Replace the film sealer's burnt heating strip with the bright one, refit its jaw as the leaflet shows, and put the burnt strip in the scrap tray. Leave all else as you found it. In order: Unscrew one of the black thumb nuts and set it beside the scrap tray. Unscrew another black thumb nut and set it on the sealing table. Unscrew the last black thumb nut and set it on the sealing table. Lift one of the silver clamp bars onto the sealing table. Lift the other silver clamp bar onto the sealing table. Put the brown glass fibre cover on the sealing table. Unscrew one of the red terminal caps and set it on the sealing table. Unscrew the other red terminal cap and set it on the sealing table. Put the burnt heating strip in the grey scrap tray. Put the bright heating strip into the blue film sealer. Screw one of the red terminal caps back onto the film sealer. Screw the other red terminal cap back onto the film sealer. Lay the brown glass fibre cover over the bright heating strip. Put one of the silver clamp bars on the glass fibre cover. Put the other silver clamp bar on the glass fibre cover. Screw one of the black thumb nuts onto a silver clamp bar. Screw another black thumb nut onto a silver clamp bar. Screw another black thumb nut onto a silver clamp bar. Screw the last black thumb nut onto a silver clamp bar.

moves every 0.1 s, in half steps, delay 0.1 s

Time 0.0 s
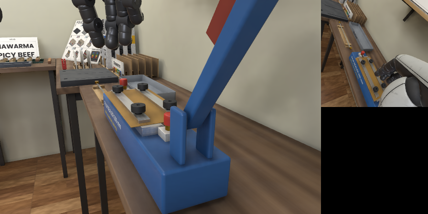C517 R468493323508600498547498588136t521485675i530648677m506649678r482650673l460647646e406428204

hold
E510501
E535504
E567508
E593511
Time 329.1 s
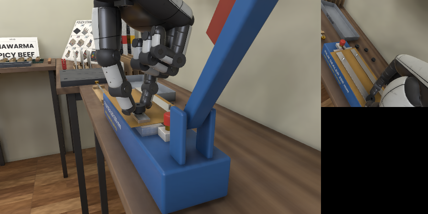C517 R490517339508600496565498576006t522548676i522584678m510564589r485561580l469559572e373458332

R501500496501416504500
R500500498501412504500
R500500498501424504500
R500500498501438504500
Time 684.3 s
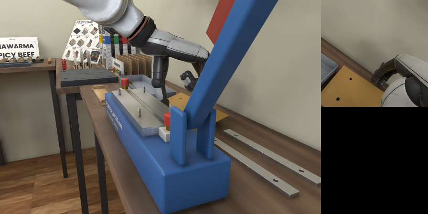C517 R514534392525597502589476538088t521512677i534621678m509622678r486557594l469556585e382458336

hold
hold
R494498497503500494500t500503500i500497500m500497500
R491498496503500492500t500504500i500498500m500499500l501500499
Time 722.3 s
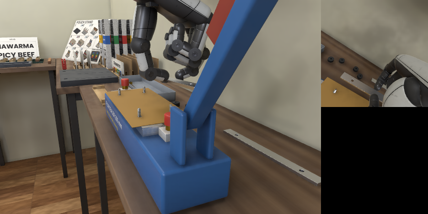C517 R503515358503600498593498536000t525556655i525590655m509564589r485561579l469559572e372458332

R447498500
R448502496502500502500
R450504493
R455506492502502502500
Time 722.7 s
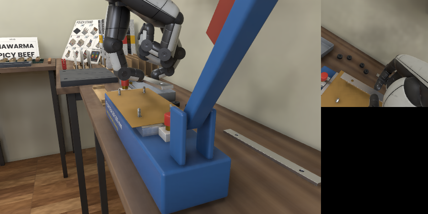C517 R491515358503600500594497535000t525556655i525590655m509564589r485561579l469559572e361458332

R465512491
R477518494
R491520496
R498518498
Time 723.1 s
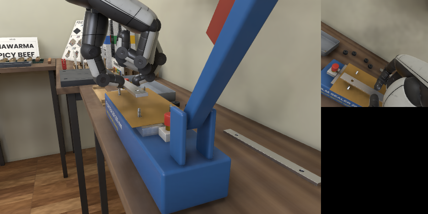C517 R483517356503600501594497534000t525556655i525590655m509564589r485561579l469559572e353459332

hold
hold
hold
hold
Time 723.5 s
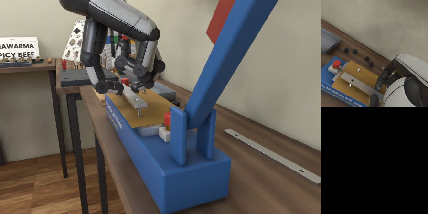C517 R483520356502600500594498534000t525556655i525590655m509564589r485561579l469559572e354459332

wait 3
R500500498
hold
hold
R500500500
hold
hold
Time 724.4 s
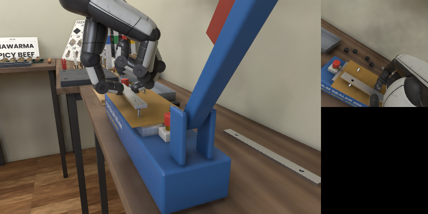C517 R483520356502600500594498534000t525556655i525590655m509564589r485561579l469559572e354459332

R498500500502498500500
R498502498502496500500
R498502498504496501500
R498500498504494501500
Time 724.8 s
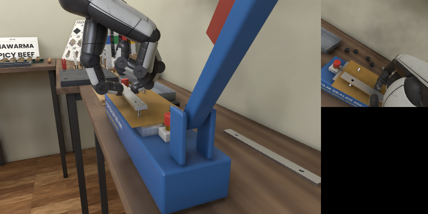C517 R483520356502600501593498536000t525556655i525590655m509564589r485561579l469559572e354459332

R498500498504494501500
R498502498
R498502500502498502500
hold
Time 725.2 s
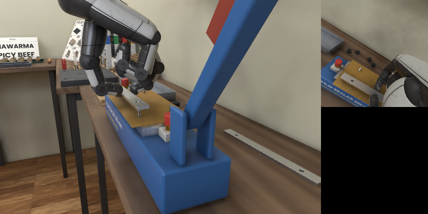C517 R483521355501600504592497539000t525556655i525590655m509564589r485561579l469559572e355459333

hold
hold
Rt500505497
hold
hold
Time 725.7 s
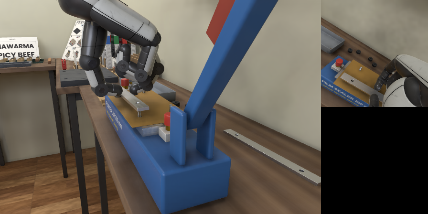C517 R483521355500600504592498539000t525557654i525590655m509564589r485561579l469559572e355459333

hold
R500500498
R500502498
R500502498
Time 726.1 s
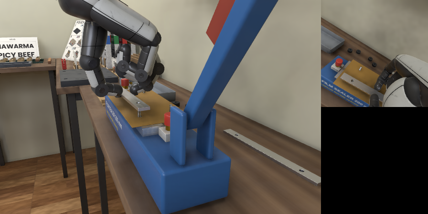C517 R483521355500600504592498539000t525557654i525590655m509564589r485561579l469559572e355459333

R500502498
hold
R500502500
R500502500
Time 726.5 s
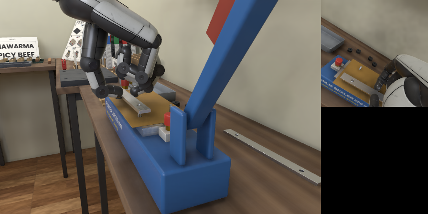C517 R483521355500600504592498539000t525557654i525590655m509564589r485561579l469559572e356459333

R500504500
hold
R498502500
R498502500
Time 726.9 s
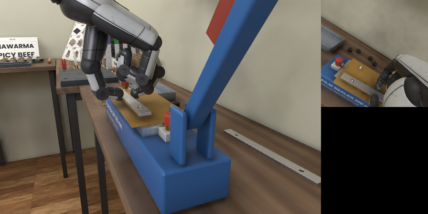C517 R483522355500600504592498539000t525557654i525590655m509564589r485561579l469559572e356459333

R500504500
hold
R500502498
R498502498
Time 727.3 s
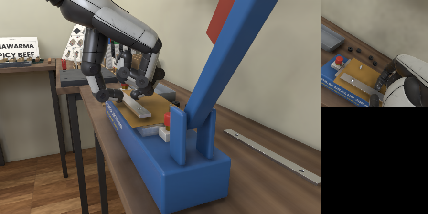C517 R483523355500600504592498539000t525557654i525590655m509564589r485561579l469559572e356459333

hold
R498502498
hold
R500498500
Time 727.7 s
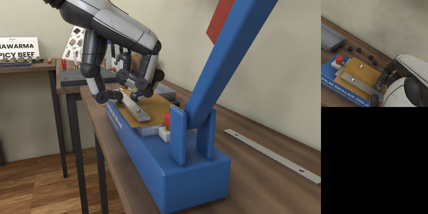C517 R483524355500600504592498539000t525557654i525591656m509564589r485561579l469559572e356459333

R500498500
hold
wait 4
R500500498
R500502498
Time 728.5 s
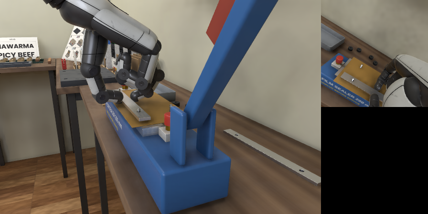C517 R483524355500600504592498539000t525557654i525591656m509564589r485561579l469559572e356459333

hold
R500502500
hold
hold
hold
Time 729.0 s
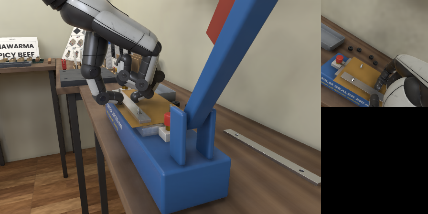C517 R483524355500600504592498539000t525557654i525591656m509564589r485561579l469559572e356459333

Rt500502499i500498500
Rt500499500i500499500
Ri500501500
Rt500498500i500502500
Rt500497500i500503500
Rt500490500i499506500m500499505r500498503l501498503
Rt500487500i499504500m500499508r500499505l500499505
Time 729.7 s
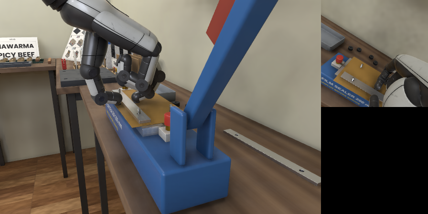C517 R483524355500600504592498539004t525554654i525593656m509564590r485561579l469559572e356459333

Ri500501501m500500508r501496507l501497505
Ri500498501m500500508r500498508l501498506
Rt499498501i500497501m500499507r500499506l500500504
Rt500499501i500497500m500499506r500501505l500501504
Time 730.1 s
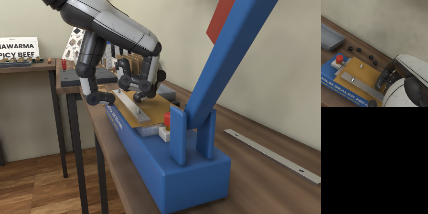C517 R483524355500600504592498539016t525542654i524595656m509563601r486557589l469556580e356459333

Rm500500503r500500503l501500502
Rr500500503l501499503
R500500498m500500501
Rr500500501
R500498500
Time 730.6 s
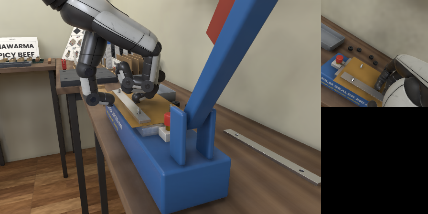C517 R483524355500600504592498539015t524541655i524593656m509562605r486557594l470556584e356459333

R500496500
R500490500498498498500
R498484500496498497500
R498480502496500497500
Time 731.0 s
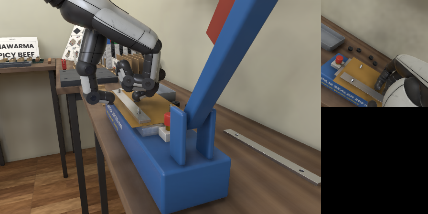C517 R483523355501600503592498540015t524541655i524593656m509562605r486557594l470556584e356459333

R498480502496500499500
R498484500496500499500
R500488500
R500492500
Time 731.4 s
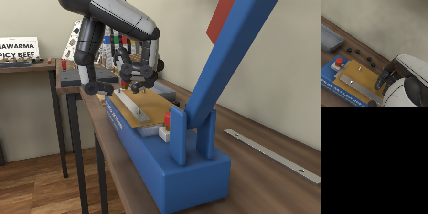C517 R482519355502600500592498540015t524541655i524593656m509562605r486557594l470556584e354459332

hold
hold
R506496499
R514492499
R525488498498500500500
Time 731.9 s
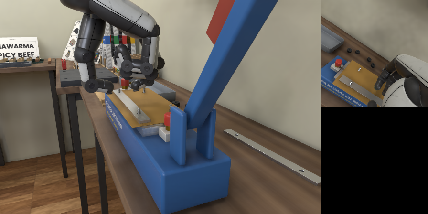C517 R483518355502600500592498540015t524541655i524593656m509562605r486557594l470556584e355459332

R535484496
R548484493498498498500
R559488489498498498500
R562494485
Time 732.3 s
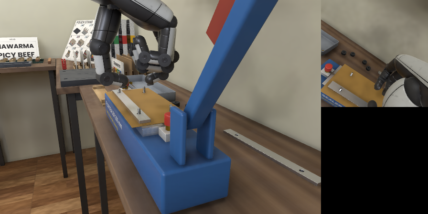C517 R491515354503600499591498541015t524541655i524593656m509562605r486557594l470556584e362458332

R564498483498500498500
R562498483498498498500
R562498485496498497500
R559500487
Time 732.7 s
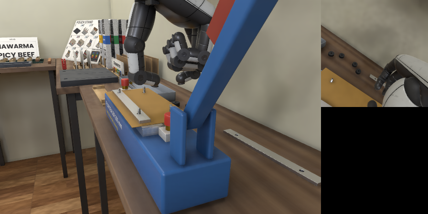C517 R504515351503600498591498542015t524541655i524593656m509562605r486557594l470556584e376458332

R559502487498500498500
R558504484499500496500
R560508485497498495500
R554522485
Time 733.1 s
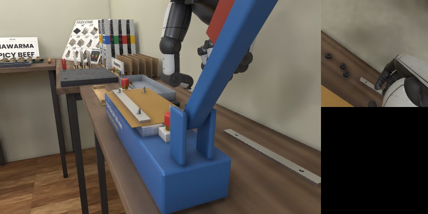C517 R516515349503600496591499543015t524541655i524593656m509562605r486557594l470556584e389459332

R548536484
R544544484499500496500
R543546488
R544544492498500498500
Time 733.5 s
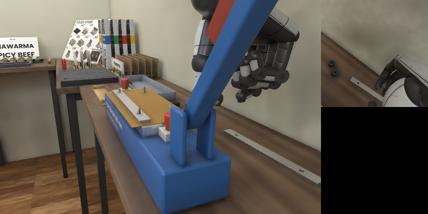C517 R529522345504600495590499544015t524541655i524593656m509562605r486557594l470556584e400462331

R545542496
R546540502
R546540506
R533536506
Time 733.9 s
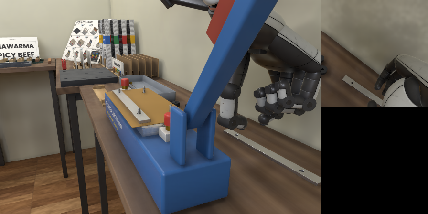C517 R539532344504600494590499544015t524541655i524593656m509562605r486557594l470556584e411467330

R518532503
R506524501
R500518500
R496510499
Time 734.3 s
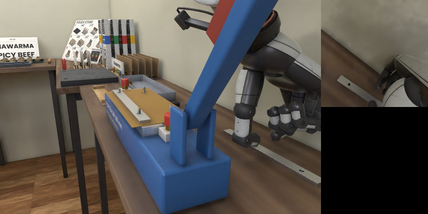C517 R545539345504600494590499544015t524541655i524593656m509562605r486557594l470556584e416470330

hold
hold
hold
hold
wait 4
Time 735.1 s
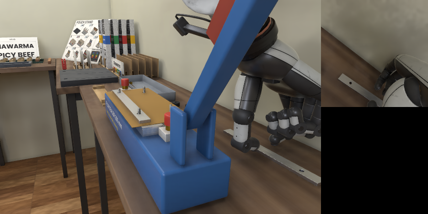C517 R544541345505600494590498544015t524541655i524593656m509562605r486557594l470556584e416470330

R498498502
R498500502
R498502502
R498502502
R498502502
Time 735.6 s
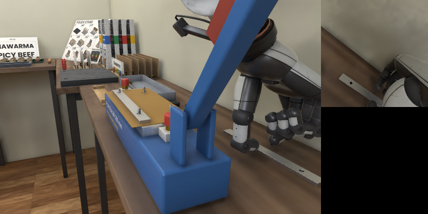C517 R544541345505600494590498544015t524541655i524593656m509562605r486557594l470556584e416470330

hold
R498500500
R498500500
R498502500
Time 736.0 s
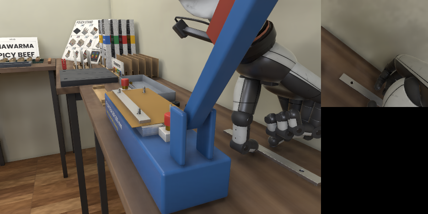C517 R544542346505600494590498544015t524541655i524593656m509562605r486557594l470556584e416470330

hold
R498502498
R498502498
R500502500
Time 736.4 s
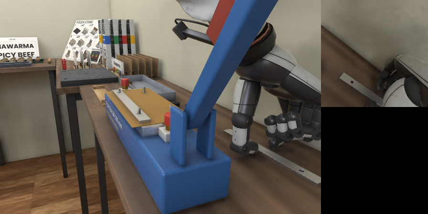C517 R544543345505600494590498544015t524541655i524593656m509562605r486557594l470556584e416470330

R500502502
hold
hold
R498498500
hold
hold
Ri500501501
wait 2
Rt500505500i500495501
Ri500495500
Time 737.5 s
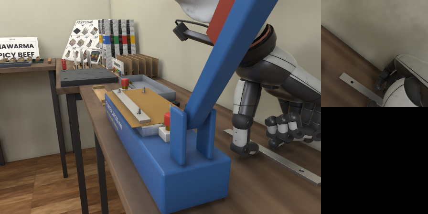C517 R544543345505600494590498544015t524541655i525592656m509562605r486557594l470556584e416470330

Ri501495500
Rt500502500i501495500
Rt500502500i501495500
Rt500502500i500495500
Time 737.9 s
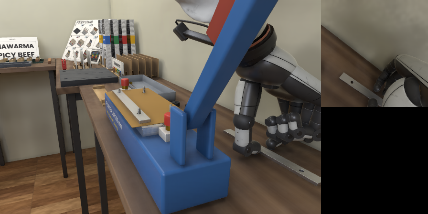C517 R544543346505600494590498544008t525546655i525587657m509562605r486557594l470556584e416470330

Rt500503499i500495500
Rt500499499i500495500
Rt500500499i500499500
Rt500503499i500499499m500500499r500500499l500500499
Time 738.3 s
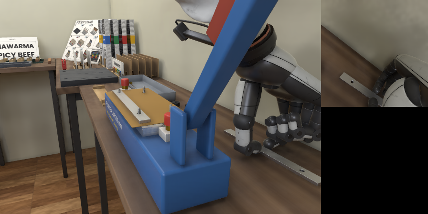C517 R544543346505600494590498544003t525547655i526581657m509562605r486557594l470556584e416470330

R496500499t500505498i500498498m500500496r500500496l500500497
Rt500504499m500499495l501501496
R498500500t501505498i501496498m500500495r500500496l501501496
Ri501495498m500500495r500500496l501501497
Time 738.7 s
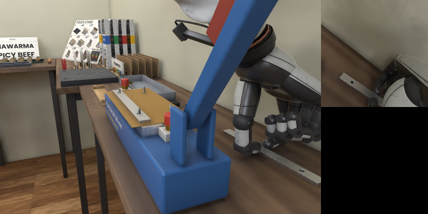C517 R544543345505600494590498544002t524548654i526582656m509562602r486557591l470556581e416470330

Rt501506498i501494498m500500496r500500496l500501497
Rm500500496r500501496l500501497
Rm500500496r500501496l500501497
Rm500500496r500501496l500501497
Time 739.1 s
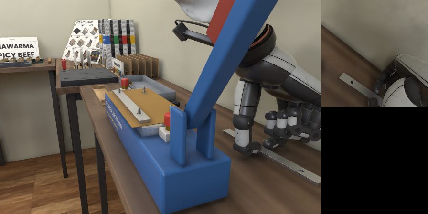C517 R544543345505600494590498544002t525548654i526581656m509562596r486558586l470558577e416470330

Rm500500496r500501496l500501497
hold
Rm500502498r499502498l500501498
hold
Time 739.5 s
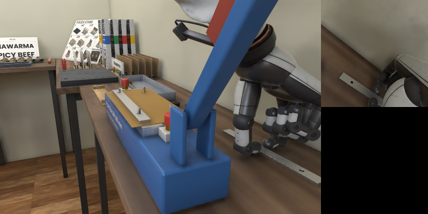C517 R544543345505600494590498544003t525548654i526581656m509562590r486559581l469559573e416470330

hold
R498498500
R498496500
R498492500
R498488500
R498482500
R500480502
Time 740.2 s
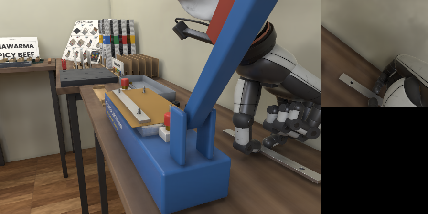C517 R544542345505600494590498544003t525548655i526581657m509564590r485560580l469560572e416470330

R500478500
R498480500
R498484498
R498490500
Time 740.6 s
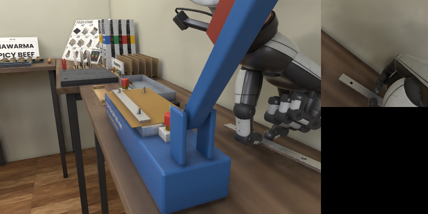C517 R544538345505600494590498544003t525548655i526581657m509564590r485560580l469560572e416469330

hold
hold
hold
R494494499
R488490500
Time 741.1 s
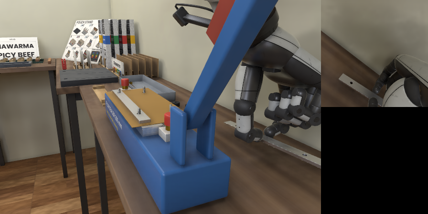C517 R544537345505600494590498544003t525548655i526581657m509564590r485560580l469560572e415469330

R482484501
R477482504
R471478503
R465474502500502500500
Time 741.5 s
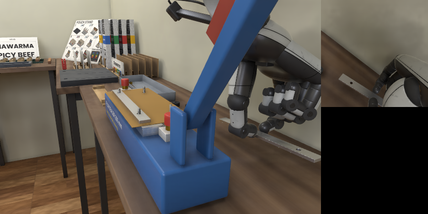C517 R541535346505600494590498544003t525548655i526581657m509564590r485560580l469560572e412467331

R463470503
R464468508
R467468512
R471470515
